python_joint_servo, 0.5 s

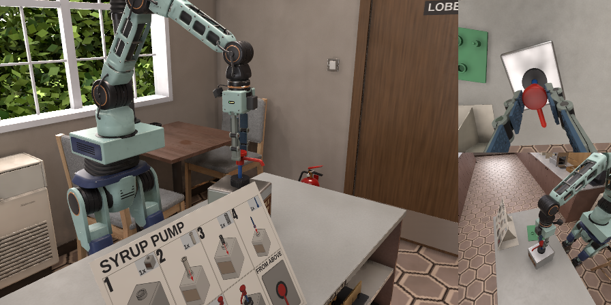R joints -4 28 5 94 -3 57 -2, 540 74 258, 2 0 -100, -22 97 0, 37. Torso joints 455. Camera 1215 -774 598, -62 73 -30, 77 64 -1
arm.servo_j([-0.077, 0.488, 0.092, 1.641, -0.054, 1.002, -0.040])
arm.gripper.move(0.037)
torso.move(0.455)

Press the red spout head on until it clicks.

arm.servo_j([-0.077, 0.497, 0.092, 1.641, -0.053, 1.007, -0.039])
arm.gripper.move(0.028)
